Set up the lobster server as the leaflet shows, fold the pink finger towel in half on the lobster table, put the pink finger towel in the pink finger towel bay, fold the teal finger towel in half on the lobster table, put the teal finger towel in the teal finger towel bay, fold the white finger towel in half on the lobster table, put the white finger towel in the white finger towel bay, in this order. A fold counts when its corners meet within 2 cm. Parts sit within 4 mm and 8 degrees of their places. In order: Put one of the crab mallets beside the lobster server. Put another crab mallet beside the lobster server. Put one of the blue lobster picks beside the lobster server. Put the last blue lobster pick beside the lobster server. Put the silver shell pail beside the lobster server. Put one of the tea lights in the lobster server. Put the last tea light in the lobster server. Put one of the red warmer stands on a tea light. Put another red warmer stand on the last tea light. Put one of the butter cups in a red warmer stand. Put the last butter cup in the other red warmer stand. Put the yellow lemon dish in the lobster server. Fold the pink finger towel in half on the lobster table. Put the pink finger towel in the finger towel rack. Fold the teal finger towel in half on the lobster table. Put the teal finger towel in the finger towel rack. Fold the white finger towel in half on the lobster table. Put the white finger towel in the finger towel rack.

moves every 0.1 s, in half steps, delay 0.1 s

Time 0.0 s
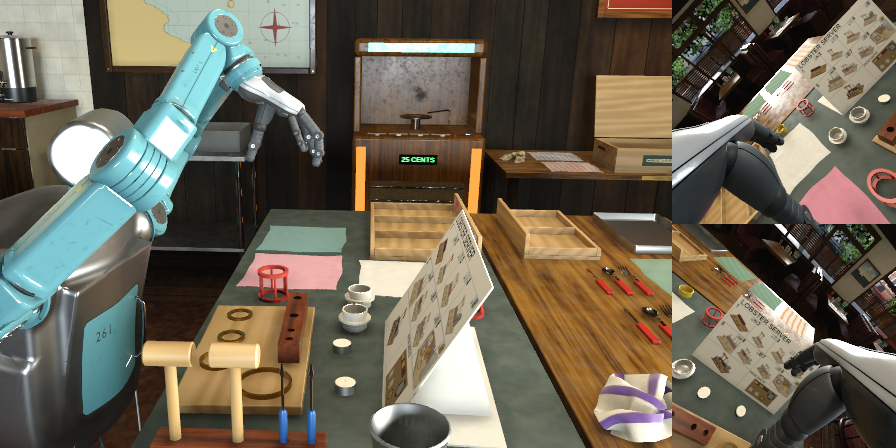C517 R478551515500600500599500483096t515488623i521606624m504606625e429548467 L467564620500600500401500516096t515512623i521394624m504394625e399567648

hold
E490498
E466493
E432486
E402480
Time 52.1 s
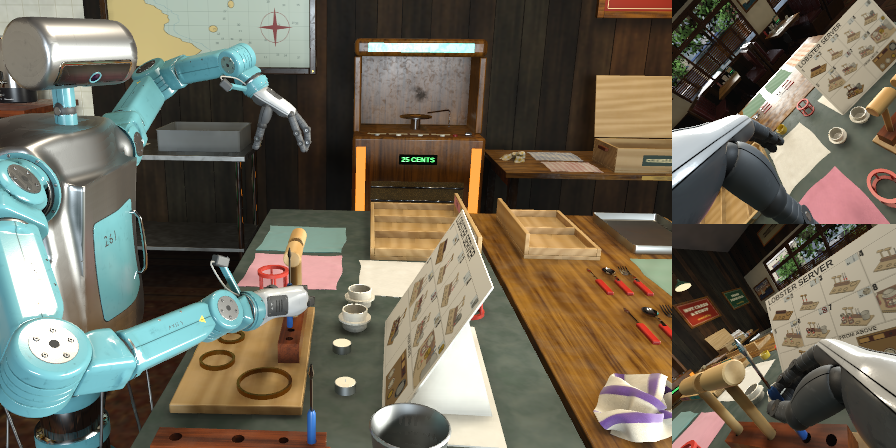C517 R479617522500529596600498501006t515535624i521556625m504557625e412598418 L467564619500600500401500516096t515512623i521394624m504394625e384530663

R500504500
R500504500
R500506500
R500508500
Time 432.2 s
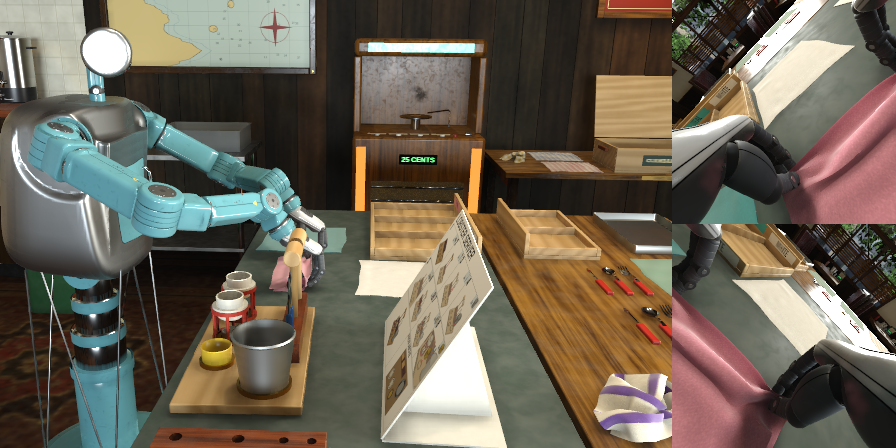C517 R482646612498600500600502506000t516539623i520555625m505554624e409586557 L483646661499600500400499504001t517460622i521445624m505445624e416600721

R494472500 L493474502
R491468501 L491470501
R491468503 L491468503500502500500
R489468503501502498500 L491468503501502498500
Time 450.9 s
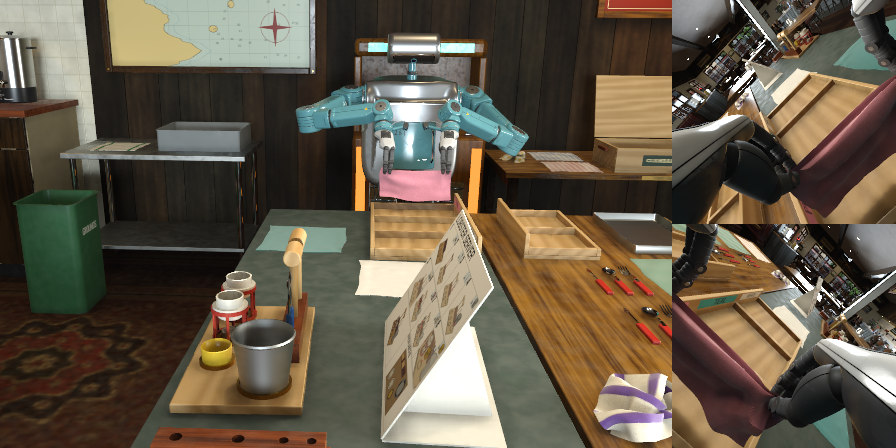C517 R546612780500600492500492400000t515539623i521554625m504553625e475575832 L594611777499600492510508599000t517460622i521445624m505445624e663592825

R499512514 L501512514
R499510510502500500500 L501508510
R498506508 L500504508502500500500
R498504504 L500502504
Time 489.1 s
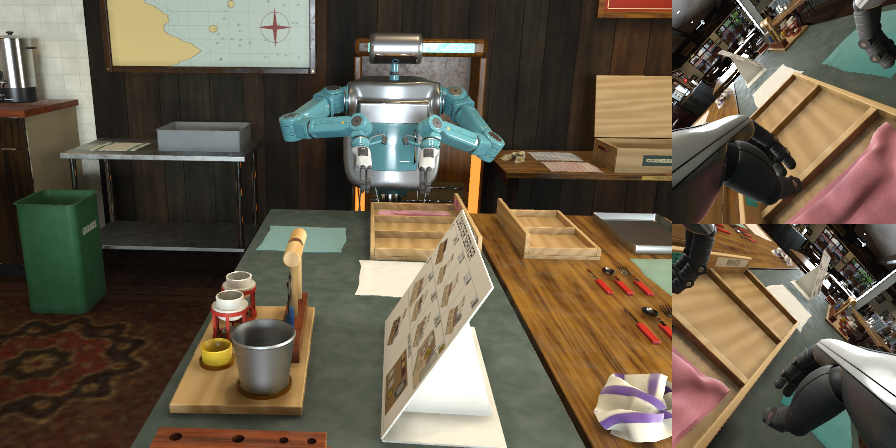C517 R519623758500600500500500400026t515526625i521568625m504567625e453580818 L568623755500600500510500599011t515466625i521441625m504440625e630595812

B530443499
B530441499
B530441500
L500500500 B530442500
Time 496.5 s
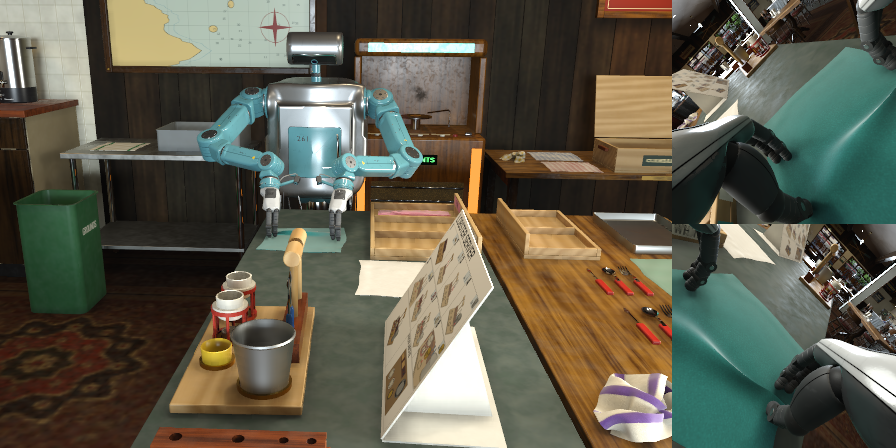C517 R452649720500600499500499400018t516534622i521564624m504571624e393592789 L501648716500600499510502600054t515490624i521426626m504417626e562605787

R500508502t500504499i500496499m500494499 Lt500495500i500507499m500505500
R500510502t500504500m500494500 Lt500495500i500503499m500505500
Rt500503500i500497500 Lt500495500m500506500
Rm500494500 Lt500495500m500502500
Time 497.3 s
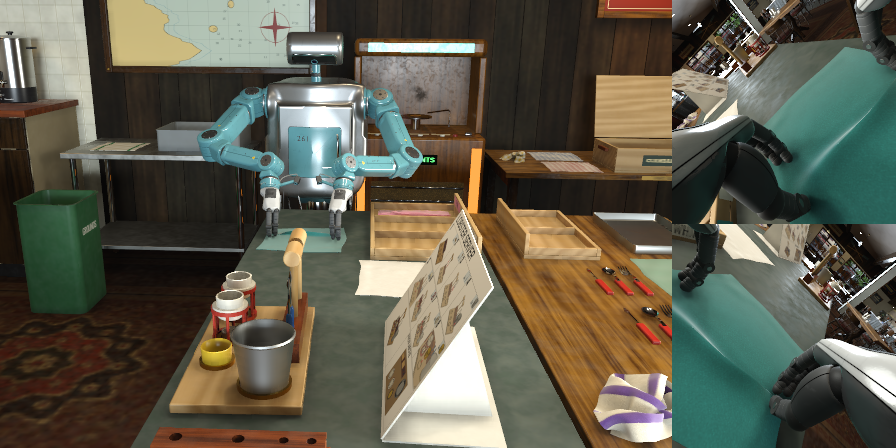C517 R452649720500600498500498400005t516541621i521556623m504566624e393592789 L501648717500600499510501600046t514486625i521429625m504420625e561605787

Rt500502500 L502508500
Rm500495499 Lt501496500i500501500m500501500
Ri500499500m500495499 Lt501491499i500505499m500503500
R498504502496502500500t499497501i500502501m500497500 L502508502496500498500t501485498i499508499m500505500
R498500502490502499500t499490503i500507502m500500501 L504506506490500499500t502483497i499509498m500505499
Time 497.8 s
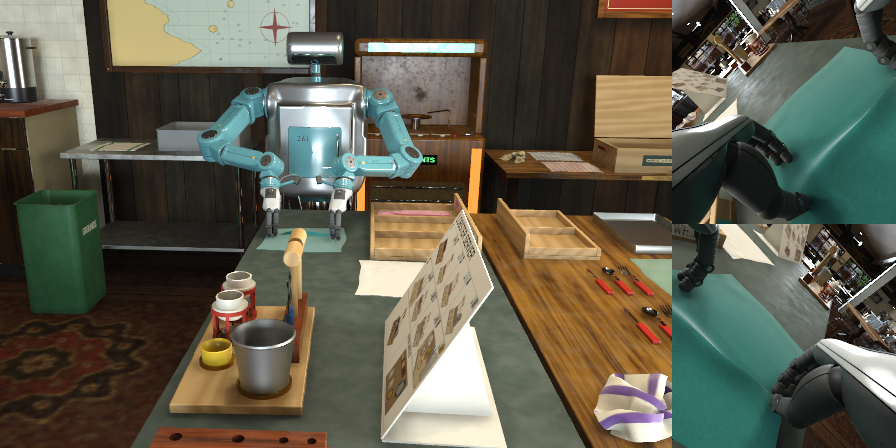C517 R452649720500600497500497400002t516542621i521556623m504564624e393592790 L501648717500600499510501600042t514484624i521433625m504422625e562605787

R498498502490502499500t499485503i500511502m500503501 L504506504486500501500t502483497m500505499
R500500502492500498500t499485503i500509501m500504501 L502506502488500501500t501487498i500505499m500504500
R500502508494500500500t499487502 L502504500492500500500t501491499i500504500m500504500
R500502498502500500500t499489501 L500500498502500500500t500493499i500504500m500504500
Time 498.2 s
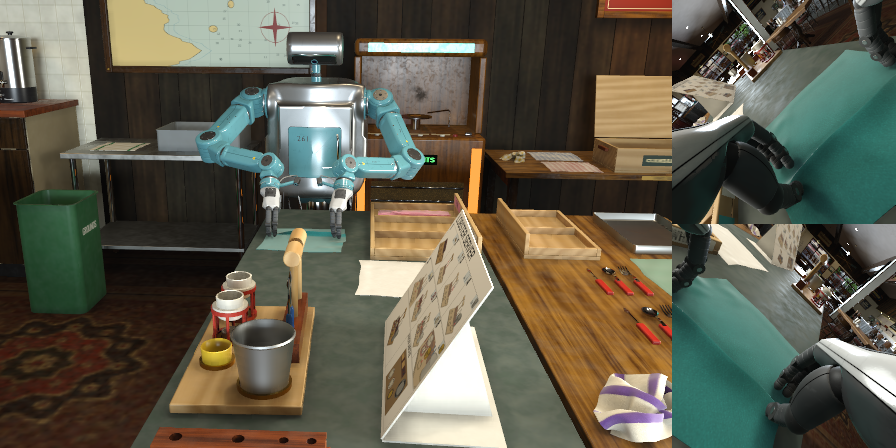C517 R452648721501599490499490401021t515530624i521566625m504567625e391594791 L501649717500600491510509599020t516469622i520441623m504428624e564607789

Rt499490501 Lt500494499i500504500m500504500
Rt499491501 Lt500494499i500505499m500504499
Li500504499m500504499
Lt500496499i500504499m500504499
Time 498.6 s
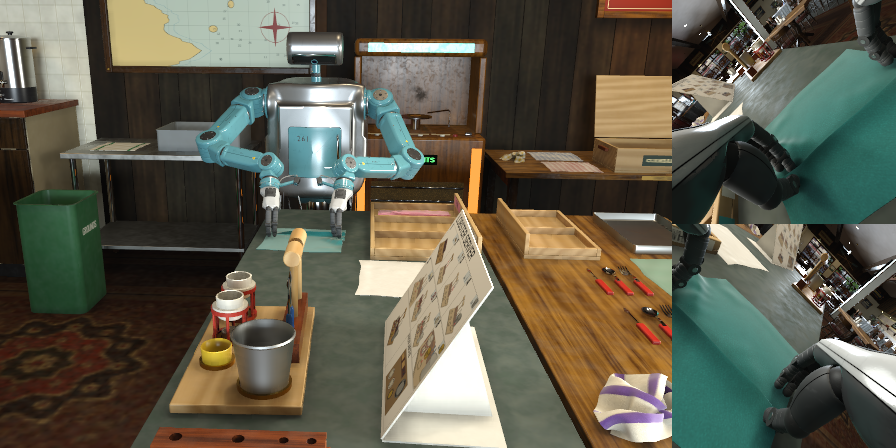C517 R452648720501600492499492400026t515525624i521567625m504567625e392593791 L501648717500600493510507599008t516462621i520446623m504433624e563606789

Rt500494501 Lt500499500i500501500m500502500
Lt500502501i500499501m500501501
Rt500495502 L500502500t500501501i500500501
R498504504498500502500 L500504500t500496499i500504499m500502500
R498504508496500502500 L500504500t500494499i500505499m500503500
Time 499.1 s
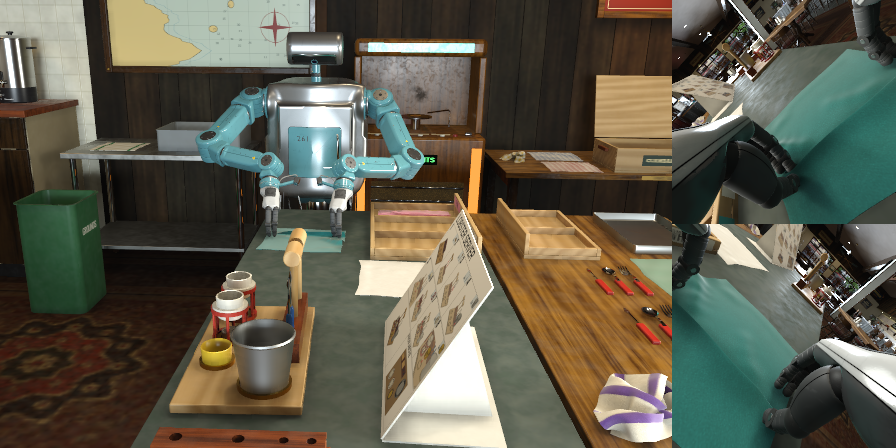C517 R452648720501600492499492400027t515525625i521567625m504567625e392593791 L501649717500600493510507599008t516463622i520446624m504435624e563606789

R501506510t499496501 L500506500t500494498i500505498m500504499
R501508512 Lt500494498
R501508516 L500508500t500493498i500506498
R499508518t499493500 Lm500501500
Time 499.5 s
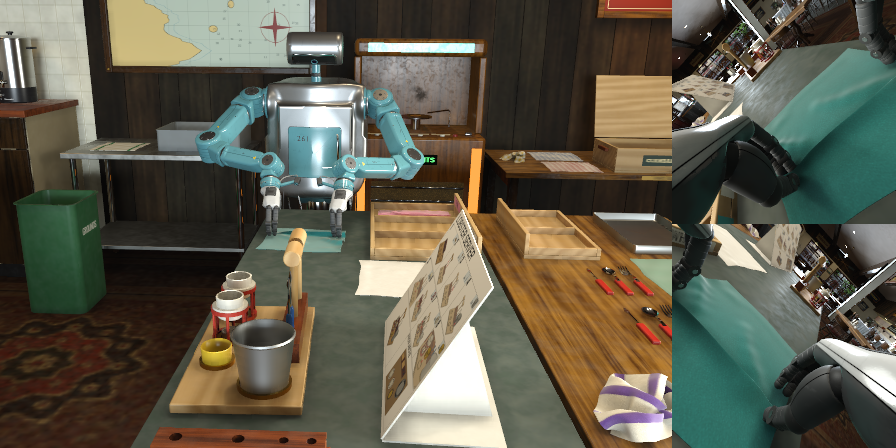C517 R452648721500599490499490401024t515528625i521567625m504567625e391594791 L501649717500600493510507599004t516462622i521447623m504439623e563606789

R499508518500500500500
R501508516 L500506498m500501500
R501508514t500491501 Lt501493498m500501500
R501508512 Li499506498
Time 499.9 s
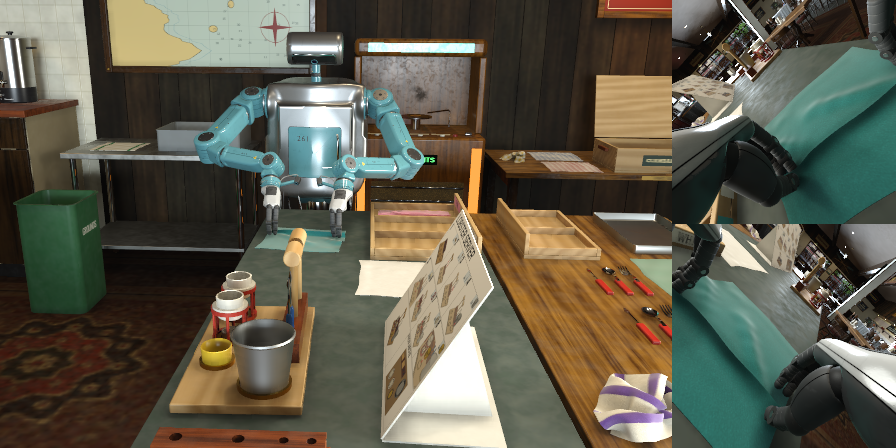C517 R452648724500599489499489401023t515528624i521567625m504567625e390595793 L501649717500600493510507599003t516462622i521448624m504440623e563606789

Lt501492498m500501500
R500508502t500490501 Li499507498
R500508496 L502506500m500501500
R500508492t500490502 Lt501491497m500501500
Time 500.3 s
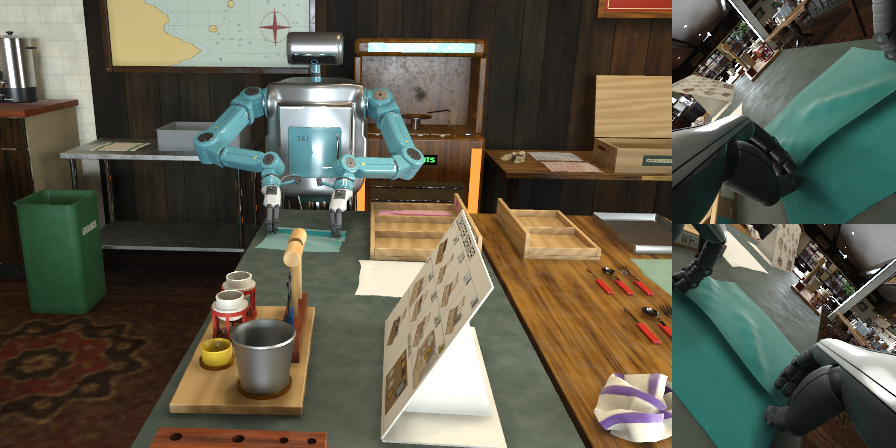C517 R452648725500599489499489401024t515527624i521567625m504567625e390595793 L501649717500600493510507599003t515462623i520448624m504441623e563606789

R497508490t501491502 Li500508497
R497508488 Lm500501500
R499508488
R499508488t500498500
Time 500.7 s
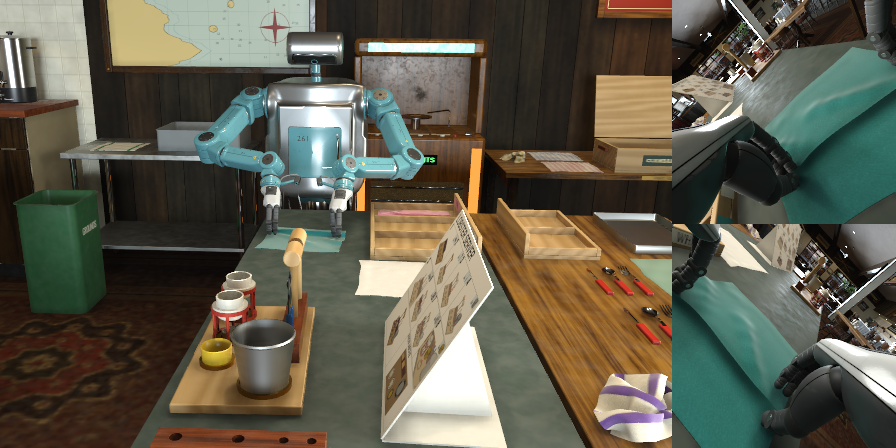C517 R452648723500599490499490401032t515520625i521567625m504567625e391594792 L501649717499600493510507599002t516461623i521448625m504442623e563606789

R497506490t500501500
R498506492t501504500
Rt501507500 L500508500t501491497
Rt501508499
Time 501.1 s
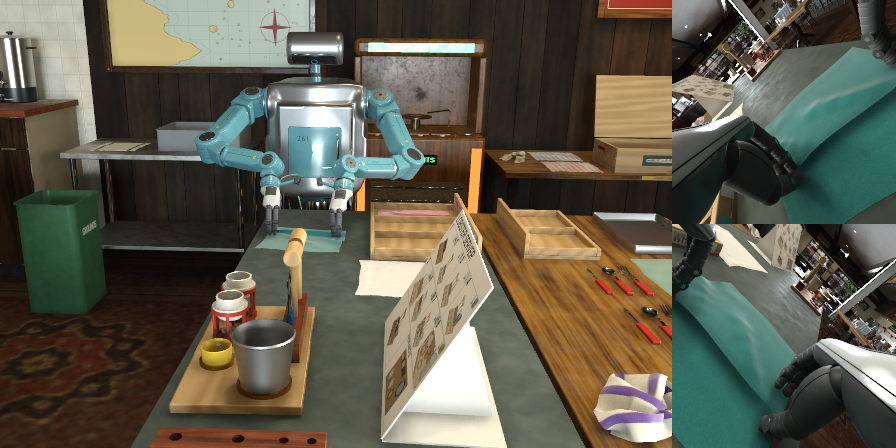C517 R452647721500600490500490400034t515517625i521567625m504567625e391594791 L501649717499600493510507599002t516461623i521448625m504442623e563606789

R498506496t501509499
Rt501510499
Rt500510499
Rt500509499
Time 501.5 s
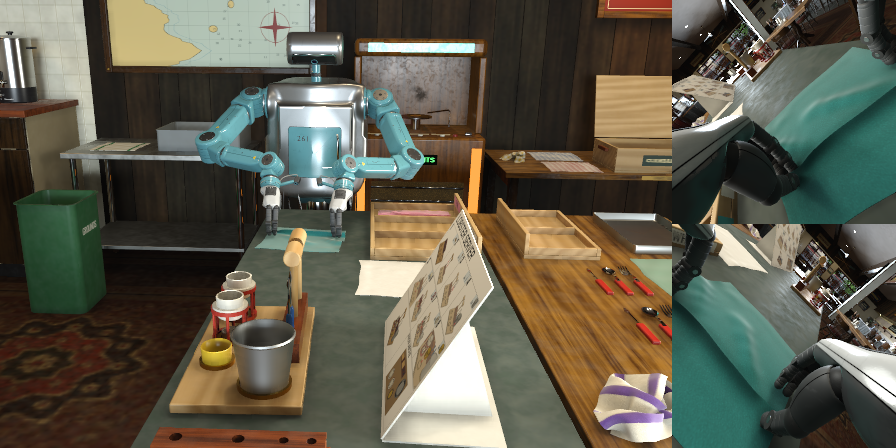C517 R452648721500600490500490400029t516523625i521567625m504567625e391594791 L501649717500600493510507599002t516461623i521448625m504442623e563606789

Rt500508498
hold
R500502498
Rt500501500
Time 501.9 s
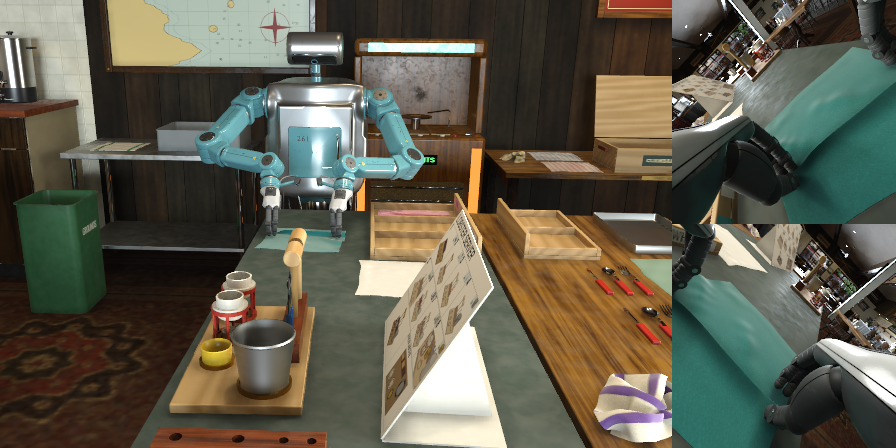C517 R452648721500599490499490401021t516531623i521567625m504567625e391594792 L501649717500600493510507599002t516461623i521448625m504442623e563606789

Rt500499500i500501500
R500496498t499492501i500505500m500505500
R500492498t500491501
R502486500504500500500
R508480502510500499500t500496500
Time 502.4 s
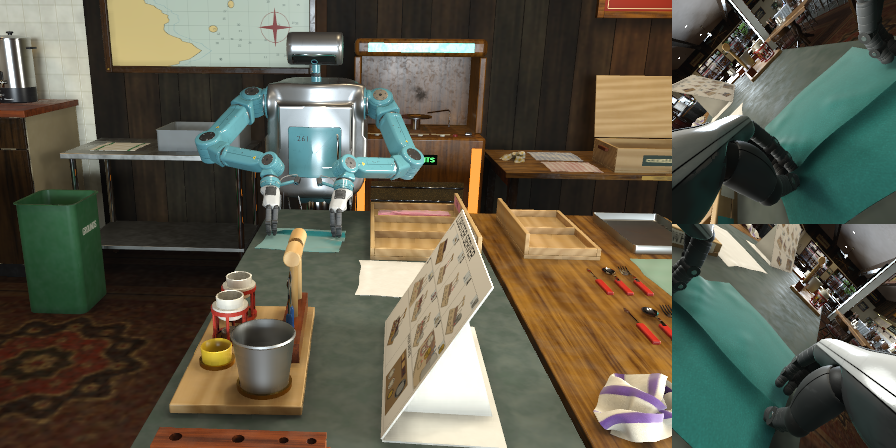C517 R452647721500599490500490401032t515524624i521571625m504571626e391593791 L501649717500600493510507599002t516461623i521448625m504442623e563606789

R512480499512500499500
R510484499512500501500
R508492500510498499500
hold
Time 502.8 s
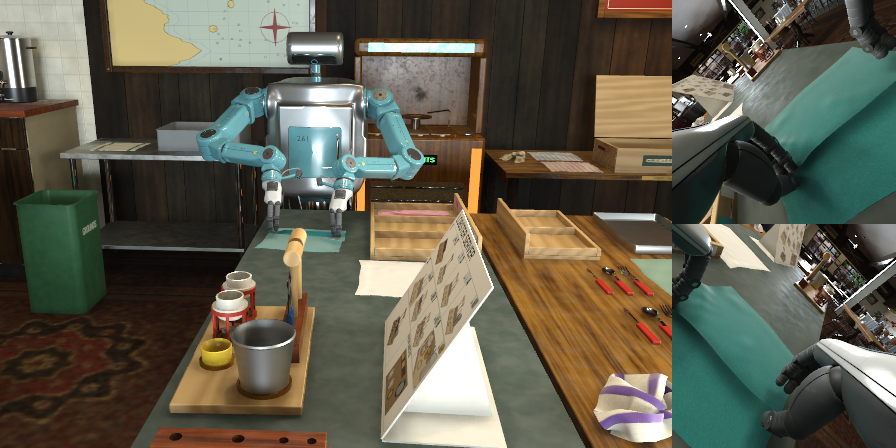C517 R454643722500600498500498400035t515521624i521572625m504572626e393591789 L501649717500600493510507599002t516461623i521448625m504442623e563606789

R500500498
hold
hold
R500502502
R500510508498502500500
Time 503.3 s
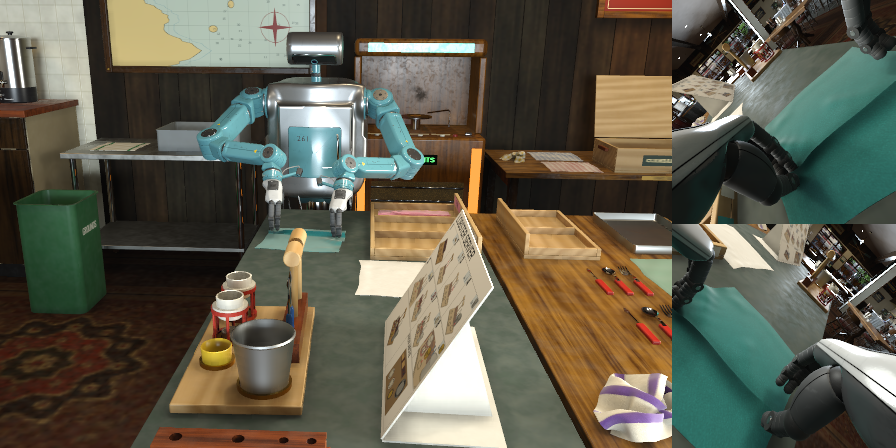C517 R454643722501600499500499400035t515521624i521572625m504572626e393591789 L501649717500600493510507599002t516461623i521448625m504442623e563606789

R501520514496502500500
R501526514494500500500
R503526510
R502522504498500500500
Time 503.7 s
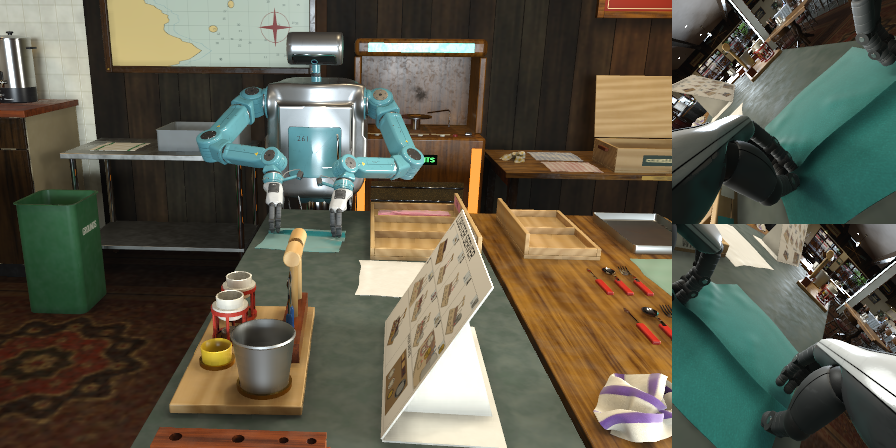C517 R454647724500600496500496400035t515521624i521572625m504572626e392594791 L501649717500600493510507599002t516461623i521448625m504442623e563606789

R502518500
R500514498
hold
R498510500
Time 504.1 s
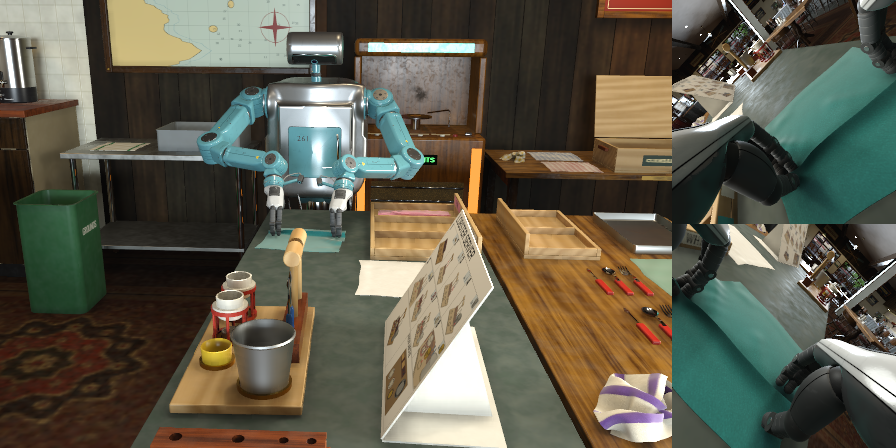C517 R455648724501600496500496400036t514521624i521572625m504572626e393595791 L501649717500600493510507599002t516461623i521448625m504442623e563606789

R498508500t502501501
hold
R498508500498500500500
hold
hold
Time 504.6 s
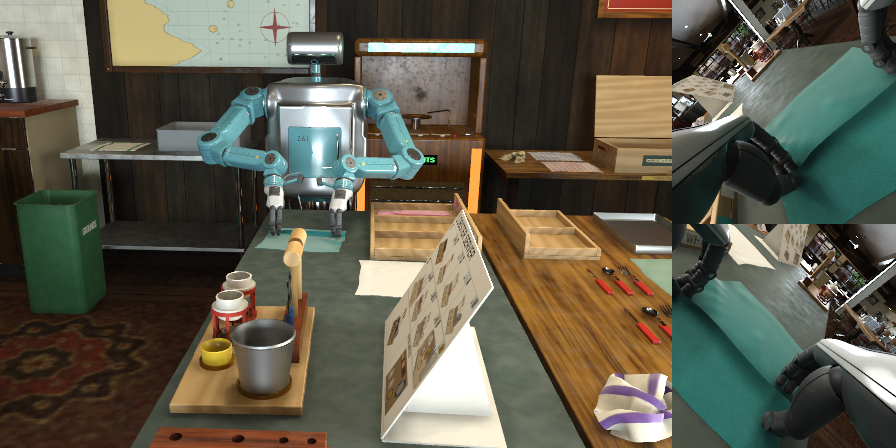C517 R455648725501600496500496400035t515522625i521572625m504572626e393595791 L501649717500600493510507599002t516461623i521448625m504442623e563606789

Rt502501500m500499500
Rt501506500i500496500m500495500
R500508498502500500500
R500506498t500506500i500496500m500494500
R498506496502500502500t501501499i500496500m500494499
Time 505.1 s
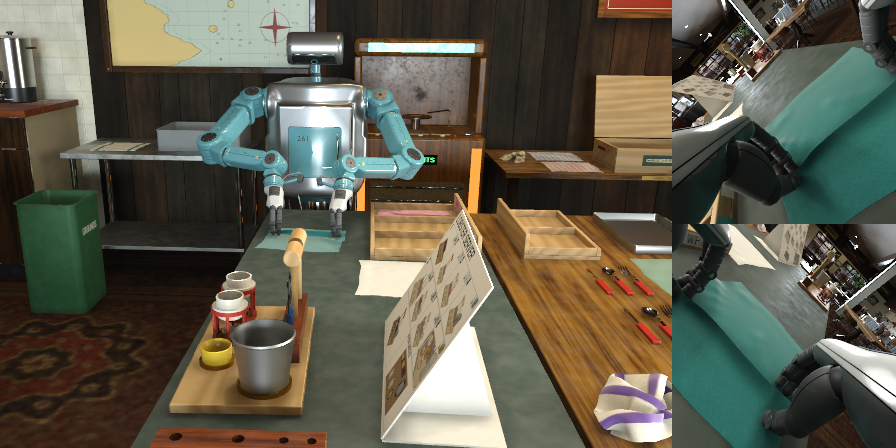C517 R455648725501600497500497400030t514523625i521568625m504568626e393595791 L501649717500600493510507599002t516461623i521448625m504442623e563606789

Rt501501499i500496500m500494499
R500504498i500496500m500495500
R500504498t500501500i500496500m500496500
Ri500496500m500496500
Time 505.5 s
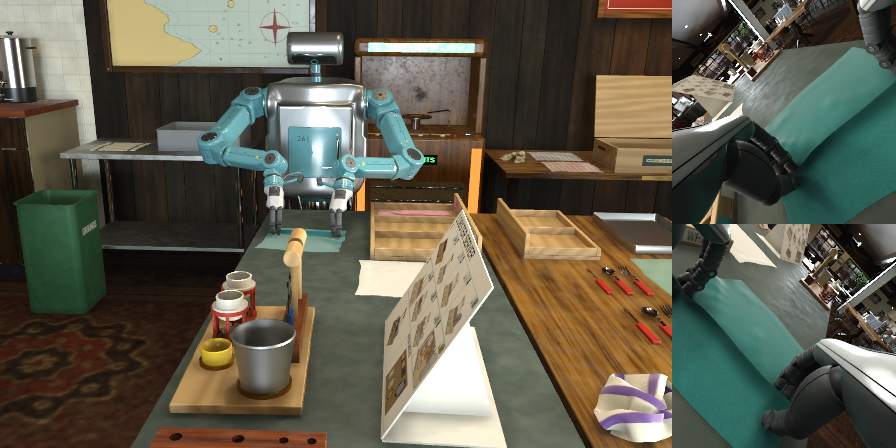C517 R455648725500600498500498400024t515523624i521564625m504561625e393594791 L501649717500600493510507599002t516461623i521448625m504442623e563606789

Ri500496500m500495500
Ri500495500
Ri500495500m500495500
Ri500495500m500495500
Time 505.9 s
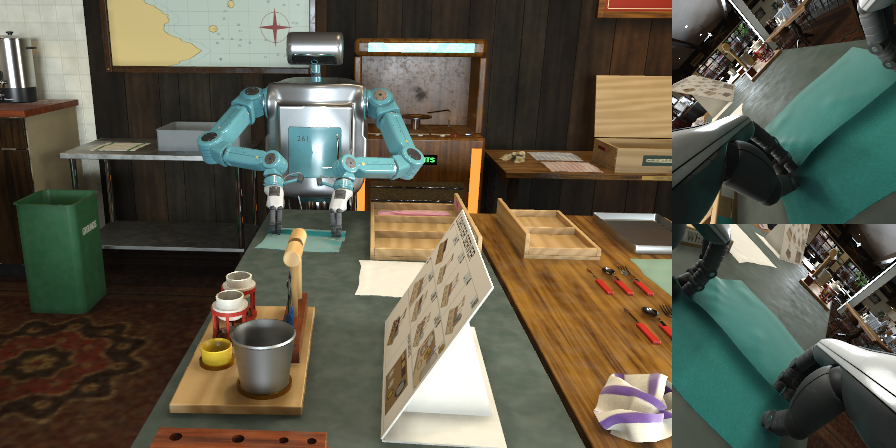C517 R455648725500600497500497400020t515522625i521558625m504556625e393594791 L501649717500600493510507599002t516461623i521448625m504442623e563606789

R500506498i500495500m500495500
Ri500495500m500495500
Ri500495500m500495500
Ri500494499
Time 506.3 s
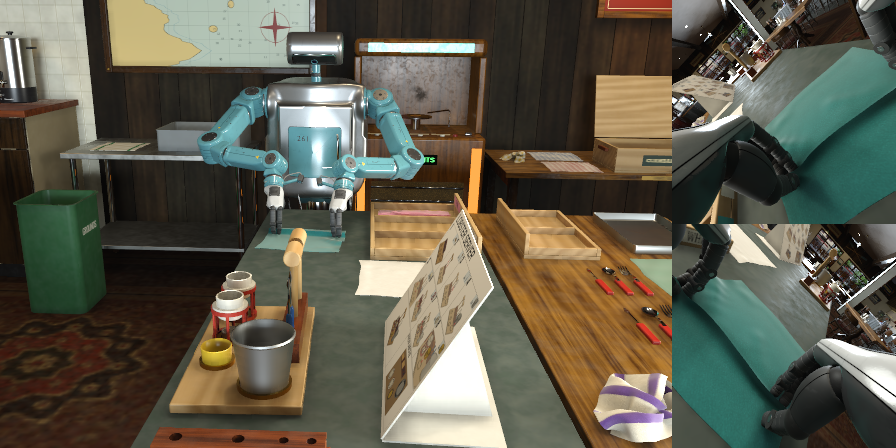C517 R455648725500600497500497400014t515522625i521553626m504549625e393594791 L501649717500600493510507599002t516461623i521448625m504442623e563606789

Rt501505500i500497499m500499500
Rt501511498i500496498m500498498
Rt501517497i499494498m500496498
R498506498t502520496i499492497m500495498
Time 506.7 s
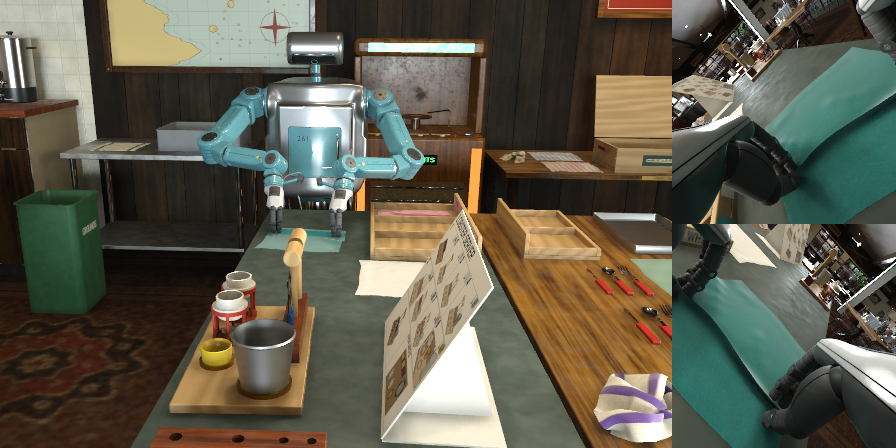C517 R455648725500600498500498400006t515525624i521547624m504546624e393594791 L501649717500600493510507599002t516461623i521448625m504442623e563606789

R498504498
Rt502514496i499492496
Rt502515496
hold
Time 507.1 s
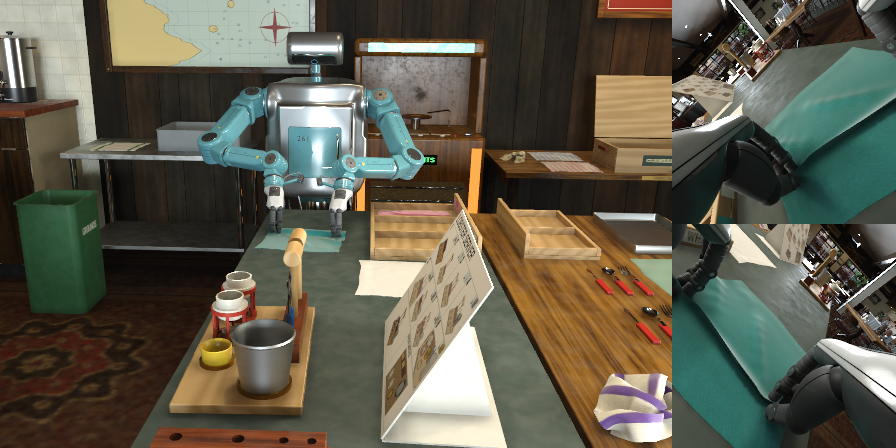C517 R455648725500600497500497400000t515531624i520546624m504545625e393595791 L501649717500600493510507599002t516461623i521448625m504442623e563606789

R498500500 L500504500
R498494500 L500498500
R498488500 L500492500
R500484498 L500484500
